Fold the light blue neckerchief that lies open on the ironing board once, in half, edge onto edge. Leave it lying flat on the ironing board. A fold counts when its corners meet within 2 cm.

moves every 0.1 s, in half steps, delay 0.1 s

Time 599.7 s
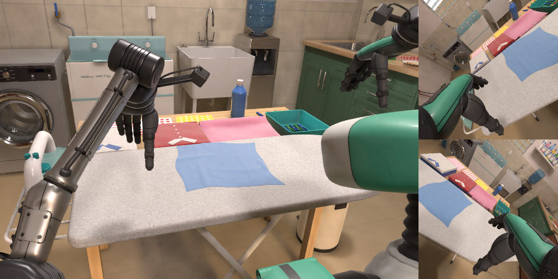C525 R585549419500600500470500595096t515488623i521606624m504606625r487607622l472604602e662550389 L469574391500600500530501405096t515512623i521394624m504394625r487393622l472396602e451578305

hold
Lm500502500
Li498500500m500519499r500511501l500502501
Li496500500m500544485r500542494l502524507
Li495500500m501555462r502563467l506554496
Lm502541456r503551448l507561468
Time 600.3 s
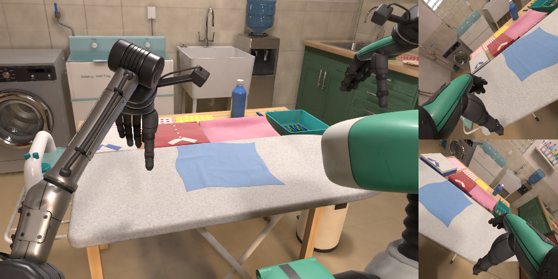C525 R585549419500600500470500595096t515488623i521606624m504606625r487607622l472604602e662550389 L469574391500600500530501405086t515512623i518395624m504428617r487423620l473411608e451578305

Li498500500m502518469l504537454
Lm501504487l502511463
Lm500501494l501500487
Lm500500495r500499495l501500495
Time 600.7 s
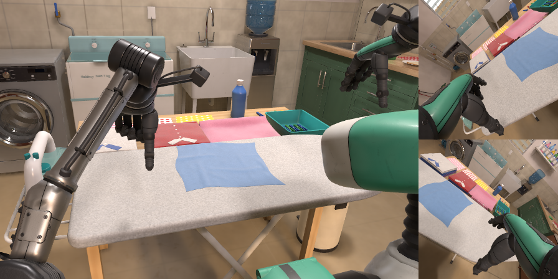C525 R585549419500600500470500595096t515488623i521606624m504606625r487607622l472604602e662550389 L469574391500600500530501405072t515512623i516395624m506456578r490460571l479461563e451578305

Rm500498500 Ll500500497
Ri498500500m500481499r500489501l500498501 Lr500500498l500500498
Ri496500500m500456485r500458494l502476507 Lr500500499l500500499
Ri495500500m502445462r502437467l506446496
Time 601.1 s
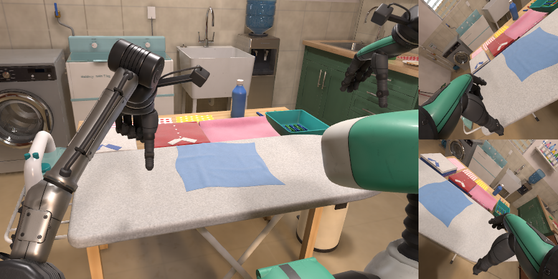C525 R585549419500600500470500595096t515488623i520606624m504594625r487600622l472602603e662550389 L469574391500600500530501405072t515512623i515394624m506456574r490460567l479461560e451578305

Rm502459456r503449447l507439468
Ri498500500m502482469r502477457l505461455
Rl501488464
Rm500499494r500500496l500500486
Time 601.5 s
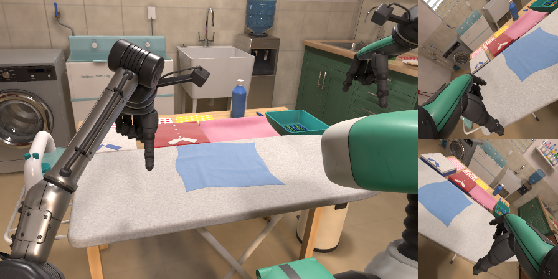C525 R585549419500600500470500595071t515488623i516604624m506544580r490540572l479537570e662550389 L469574391500600500530501405072t515512623i515394624m506456574r490460566l479461560e451578305

Ri500499500m500500495r500500495l500501494
R493506505t500506501i500494501 L502502509t500494501i500505501
R481516514t500511501i500489501 L506506522t500489501i500511501
R468528526500502500500t500512501i500485501 L509510537500502500500t500489501i500511501
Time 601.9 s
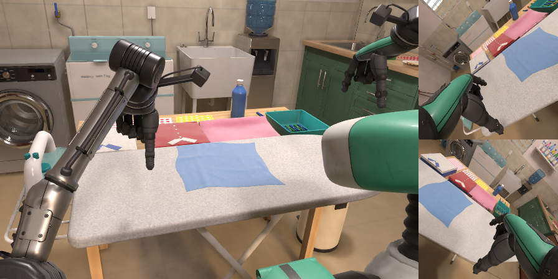C525 R584549420500600500470500595066t515491624i516601625m506544574r490540567l478539560e662550389 L469574392500600500530501405067t515509624i515398625m506456574r490460566l479461560e451578306

R461536533t500513500i500486500 L511514547t500488500i500512500
R456540536500504500500t500513500i500487500 L512516553500504500500t500487500i500513500
R451546541t500513500i500487500 L515518558t500487500i500513500
R446550544t500513500i500495500 L516522564500504500500t500487500i500512500
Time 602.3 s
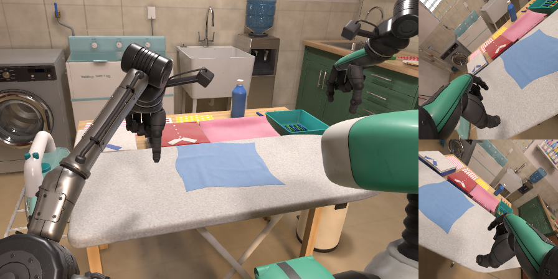C525 R576557427500600500472500596041t515508624i516583625m506544574r490540566l478539560e657551393 L471577402500600500528500404043t515493624i516415625m506456574r490460566l479461560e452576312

R441556547500502500500t500504500i500495500e463506521 L517524569t500495500i500505500r500500499
R439558549500504502500t500503500 L516526573502504500500t501485498i501514498m500500498r500500497l500500498
R439560549502506502500t500502500 L518528573t500499500i500502500m500500501r499500500l500499500
R439564549t500499500 L518530573502504500500i500501500m500500501r500500501l500500501e516494552
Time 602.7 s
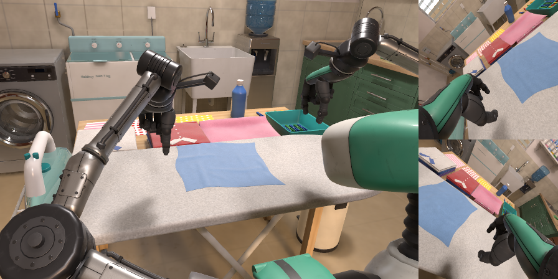C525 R563569437500600499474501597030t515515624i516576625m506544574r490540566l478539560e649553398 L475582417500600500526500403022t516479624i516428624m506456573r490460565l479461559e454575322

R439564551502504500500t500507499i500492499m500500499r500501499l501501499 L518530573t499503501i499495501l500500501e518492551
R441566549t500502500i499499500m500500501r500501500l501500500 L516532573502504500500e519496549
R444566546502504500500t500507499i500495499m500500499r500500499l500500499 L517536569t500499500
R447564540t500499500i500503500m500500501r500499500l500499500e454518515 L516538562500504500500
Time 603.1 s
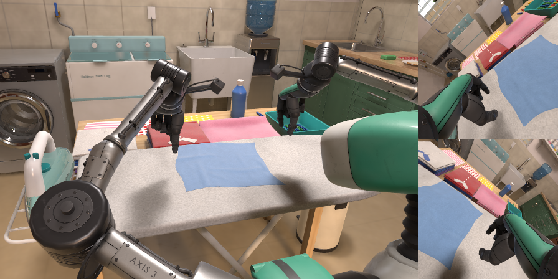C525 R551582448501600500476501597024t515520624i515573625m506543574r490540566l479539560e638557403 L478589432500600500523500403027t515482625i515425625m506456574r490460566l479461560e457574333

R452564537502504502500r500499500l501500500e456520514 L515540556
R461560533r500500501l501500500e463522513 L511540547502502500500
R468562526500504500500r500501500e469528512 L509544538502502500500
R476554520e478520508 L507540526
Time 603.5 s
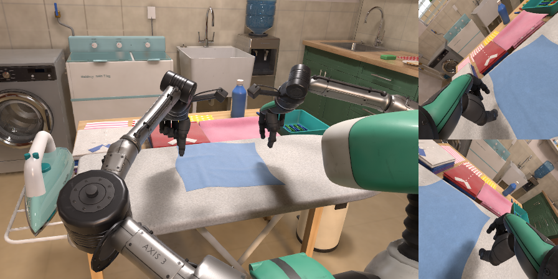C525 R541596456500600500479500598025t515519624i516575625m506543575r490540566l479539559e629562406 L481598444500600499521499402026t515482624i515424625m506456574r490460566l479461560e461575342

R485548511 L505538513502502500500
R493530505 L503524507
hold
hold
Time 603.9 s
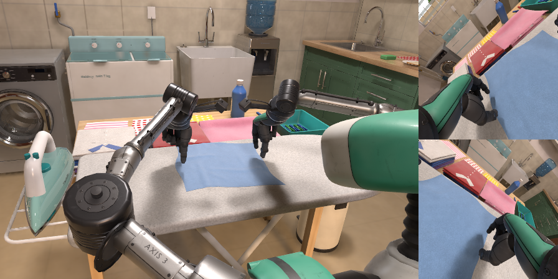C525 R538605458500600500480500598025t515519624i516575625m506543575r490540566l479539559e625565408 L482604447500600500520500402026t515482624i515424625m506456574r490460566l479461560e462578344

hold
hold
hold
L500498498
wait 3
R502506500 L500506500
R502518500500502502500 L500520502498502498500
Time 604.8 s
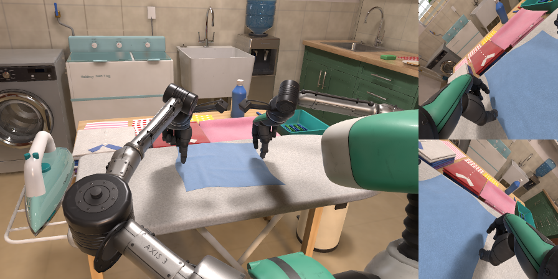C525 R538604458500600500480500598025t515519624i516575625m506543575r490540566l479539559e625566408 L482604447500600500520500402026t515482624i515424625m506456574r490460566l479461560e462578344

R502526500 L498528502
R500524500 L498524502
R500516500 L500516500
R500508500 L500508498
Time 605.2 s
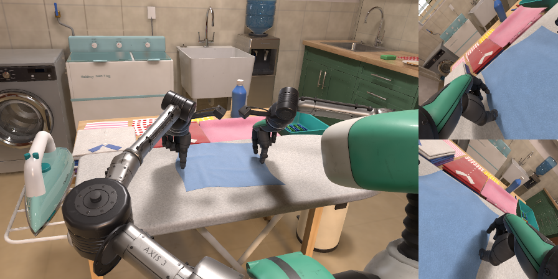C525 R538609458499600500481500598025t515519624i516575625m506543575r490540566l479539559e626568408 L482610447501600499519499402026t515482624i515424625m506456574r490460566l479461560e461580344

R500504498 L500504498
R500504498 L500504500
R500506500 L500504500
R500506500 L500504500
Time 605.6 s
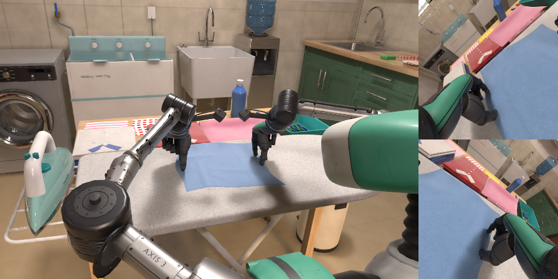C525 R538611458499600500481500598025t515519624i516575625m506543575r490540566l479539559e626568409 L482611447501600499519499402026t515482624i515424625m506456574r490460566l479461560e461581344

R500504498 L500504500
R500504498i499501501 L500506500
hold
hold
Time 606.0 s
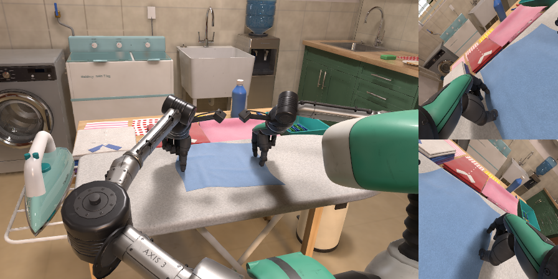C525 R538611458499600500480500598026t515519624i515576625m506543575r490540566l479539559e626569409 L482611447500600500519500402026t515481624i515425625m506456574r490460566l479461560e461581344

hold
Rt500503501i500496500 L500506500t500497500i500503500
Rt500504501i500494500 Lt500495500i500504500
Rt500504500
Rt500506500i500493500 Lt500495500i500505500
Rt500507500i500493500 Lt500496500
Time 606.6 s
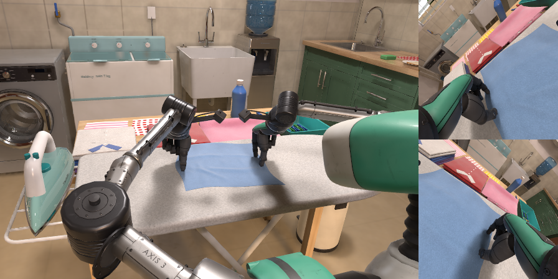C525 R538611458499600500480500598023t515520625i515572626m506543574r490540566l479539559e626569409 L482611447500600500519500402023t515478624i515425625m506456574r490460566l479461560e461581344

Rt500505500i500493500 Lt500496500i500505500
Rt500505499i501491499 Lt500496500i500506500
Rt500506499i501490499 Lt500496500
Ri501491499 Lt499496500i500507500
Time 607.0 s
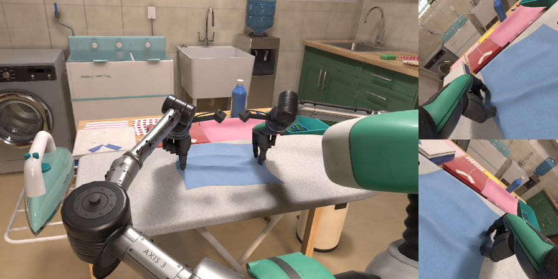C525 R538611458499600500481499598014t515527625i515569626m506543574r490540566l479539559e626569409 L482611447500600501519500402018t515474624i515426626m506456574r490460566l479461560e461581344

Ri501492499 Lt499496500i500507500
Rt500502500i501492499 Lt500496500i501508499
Rt500502501 Lt500496500i501510499
Rt499503501i500494500 L500506498t500496500
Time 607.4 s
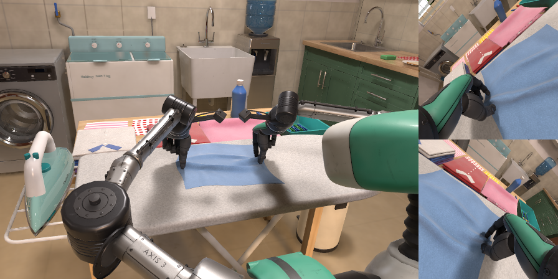C525 R538611458499600500481499598006t515531624i516561626m506543574r490540566l479539559e626569409 L482611447500600501519501402011t515469625i515429626m506456574r490460566l479461560e461581344

R500504498t499504500i500494500 L500506498t500496500
Rt500506500i501493500 Lt500496500i500507500
Rt500506500i501491499 Lt500496500i500507500
Rt500505500i501491498 Lt500495500i501508500
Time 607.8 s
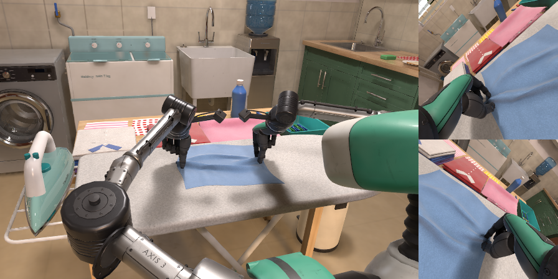C525 R538611458499600500481499598000t515535625i516557627m506543575r490540566l479539559e626569409 L482611447500600500519500402004t515464625i515435626m506456574r490460566l479461560e461581344

R500506500t500507500i501495499 Lt500495500i501510499
R500506500t500506498i501493498 Lt500495500i501510499
Rt501511496i502489496m500500498r500500498l500500499 Lt500494500i501510499
Rt502517494i503483494m500500497r500500497l500500497 Li502509498
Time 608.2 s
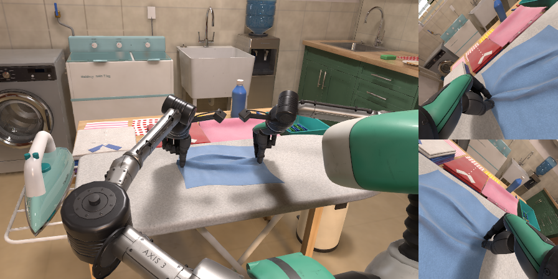C525 R538611458499600500480500598000t515538626i516553626m506543575r490540566l479539559e626569409 L482611447500600500519500402000t515459625i516443627m506456574r490460566l479461560e461581344

Rt502518493i503483493m500500497 Lt500494499i501507498
Rm500500497r500500497l501500497 Lt500493497i502511497m500500499r500500499
Ri501483493m500500497r500500497 Lt501486495i503519494m500500497r500500497l500500497
Rm500500497l501501498 Lt501481493i504522491l501500497
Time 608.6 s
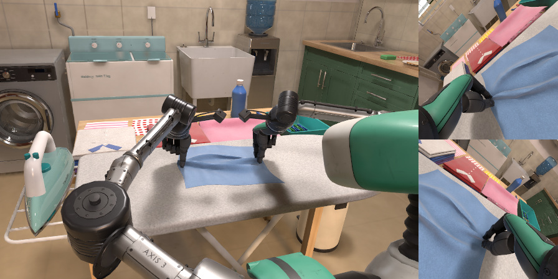C525 R538611458499600500480500598000t515539625i520552626m506544571r490540563l479539556e626569409 L482611447500600500519500402000t515458626i516444627m506456574r490460566l479461560e461581344

Rm500500497r500500497l500501498 Lm500500497r500500497
Rm500500497l500500498 Lm500500497r500500497l501499498
Rm500500497r500501497l500500498 Lm500500497l501500498
Rm500500497l500501498 Lm500500497r500500497l500500498
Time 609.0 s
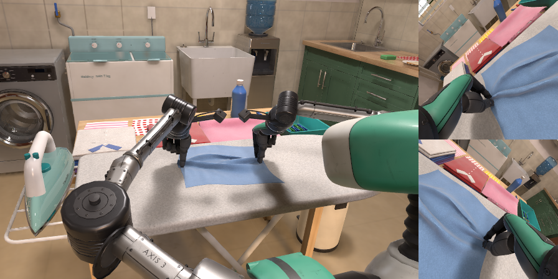C525 R538611458499600500480500598000t513539625i517552626m506544567r490540559l479540554e626569409 L482611447501600500519500402000t515457625i516444627m506456570r490460562l479461556e461581344

Rm500500497r500501498 Lm500500497r500500497l500500498
Rm500501498r500501498 Lm500500497l500500498
Rl500501499 Lm500500497r500499497l500499498
Rm500501499r499501499 Lm500500497l500499498
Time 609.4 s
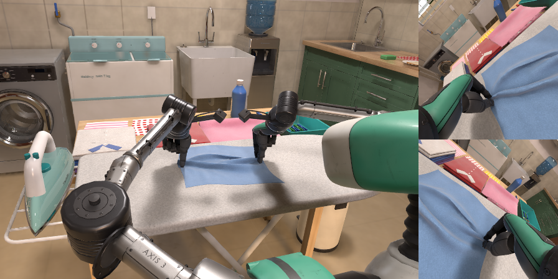C525 R538611458499600500480500598000t513539625i517552626m506544564r490541557l479541552e626569409 L482611447501600500519500402000t515457625i516444627m506456567r491460559l479460554e461581344

Rr499502499 Lr499499498
R502498502500500498500 L500502500m500499498r499499499l500499499
R502478502 L498482502500498502500
R500454502500500498500 L497458504r500498499l500499499
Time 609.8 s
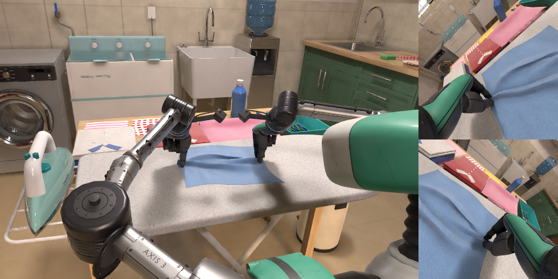C525 R538611458500600500481500598000t513539625i517552626m506545563r490543556l478542551e626569409 L482611447501600500519500402000t515457625i516444627m506456564r490459557l479459552e461581344

R498428500 L500430502
R498416500 L502416500
R497408504e477464483 L501406504
R498408512e471462480 L500408512
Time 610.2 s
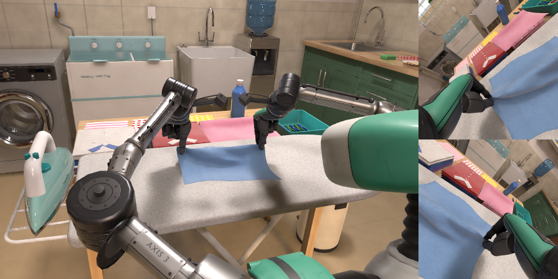C525 R538598458500600500480500598000t513539625i517552626m506545563r490543556l478542551e624564407 L482599448500600500520500402000t515457625i516444627m506455563r490457556l478458551e463577346

R496412522 L498412522
R494426531502500500500 L494428531
R491456543 L491454543
R491478543 L491480543
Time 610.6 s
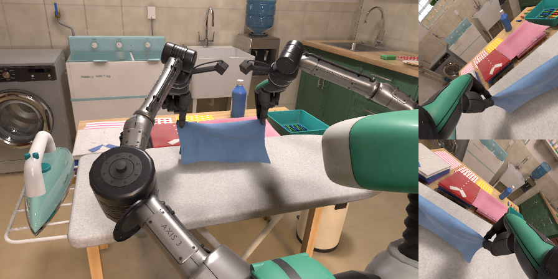C525 R537580462500600500480500598000t513539625i517552626m506545563r490543556l478542551e616558403 L481581451500600500520500402000t515457625i516444627m506455563r490457556l478458551e471569352

R494494527 L494494527
R498498508
hold
hold
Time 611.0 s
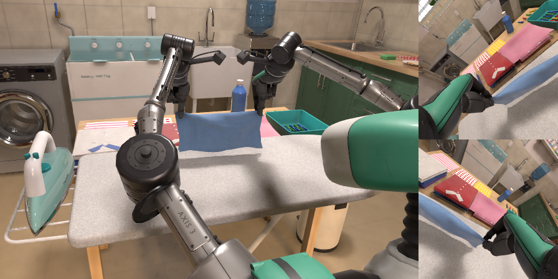C525 R536578468500600500480500598000t513539625i517552626m506545563r490543556l478542551e610559402 L480578458500600499520499402000t515457625i516444627m506455563r490457556l478458551e478567358

hold
hold
R500502500 L500502500
R500502500 L500502500
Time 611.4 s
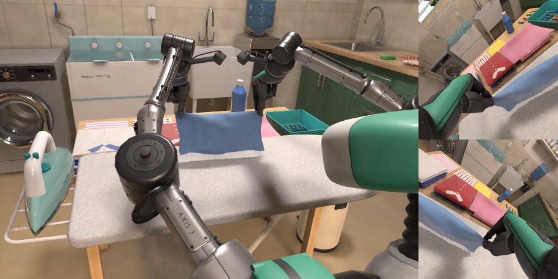C525 R536578468500600500480500598000t513539625i517552626m506545563r490543556l478542551e610559402 L480578457500600500520500402000t515457625i516444627m506455563r490457556l478458551e478567358

hold
hold
hold
hold
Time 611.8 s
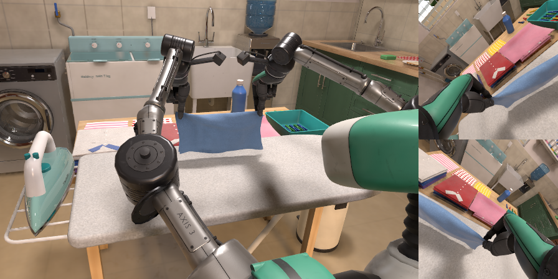C525 R536578468500600500480500598000t513539625i517552626m506545563r490543556l478542551e610559402 L480578458500600500520500402000t515457625i516444627m506455563r490457556l478458551e477567358

hold
R503506486 L503504486502500500500
R505514475504500501500 L507510475504500501500e464508466
R507524467506500501500 L507522465506500501500e452512456
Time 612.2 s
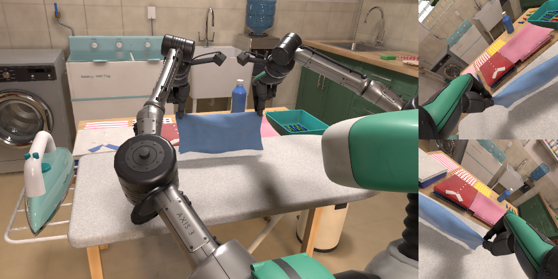C525 R536578467500600500480500598000t513539625i517552626m506545563r490543556l478542551e611559402 L480579457500600500520500402000t515457625i516444627m506455563r490457556l478458551e476567357

R508532461508498502500 L510532461508500502500
R509542457508498502500e553502509 L509542457508500500500
R509546455508500502500e550500504 L509546455510500500500
R510548451510500502500 L510548451510500500500
